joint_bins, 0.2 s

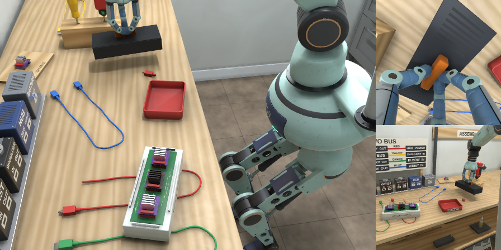R joints 22 17 92 5 61 -118, 453 -183 968, 0 0 -100, -7 100 0, 7, tips 0 -20 146, 2 6 145, -7 6 143. Torso joints 192. Base. Camera 455 733 1444, -14 -71 -69, -98 19 0

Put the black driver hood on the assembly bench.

131 134 132 128 119 130 47 128 128 128 128 128 128 128 128 128 128 128 128 128
